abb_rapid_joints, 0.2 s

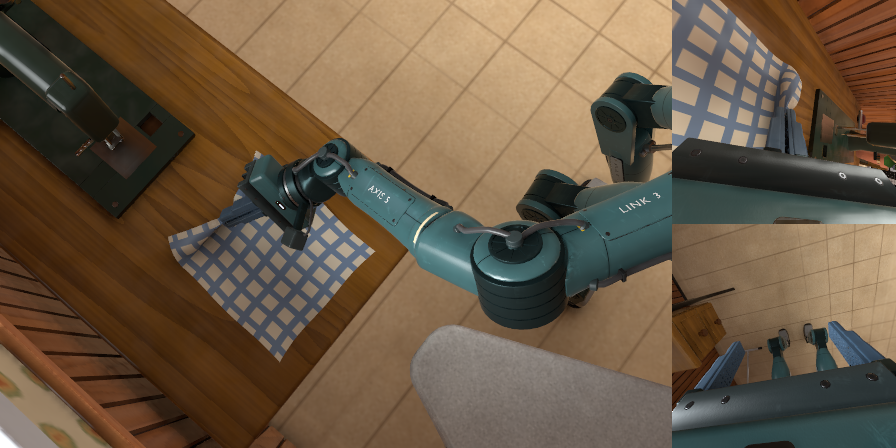R joints 94 9 -81 78 -88 101 -110, 480 10 1000, 0 0 -100, 0 -100 0, 110. L joints 88 66 -127 78 25 -49 -14, 535 618 805, 50 64 -58, 76 0 65, 2. Torso joints 351. Camera 272 683 1713, 14 -17 -98, -77 -64 0
T_ROB_R: MoveAbsJ [94.4,9.1,-80.8,78.0,-87.8,100.6,-110.5], vmax, fine, tool0;
T_ROB_R: g_MoveTo 110.0;
T_ROB_L: MoveAbsJ [87.7,65.5,-126.6,77.8,25.5,-48.7,-14.3], vmax, fine, tool0;
T_ROB_L: g_MoveTo 1.8;
Set_torso [350.6];

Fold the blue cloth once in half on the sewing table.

T_ROB_R: MoveAbsJ [94.2,9.1,-80.5,77.9,-88.0,100.8,-110.5], vmax, fine, tool0;
T_ROB_L: MoveAbsJ [86.5,65.4,-125.7,77.4,25.0,-48.5,-14.0], vmax, fine, tool0;
T_ROB_L: g_MoveTo 0.7;
Set_torso [354.4];
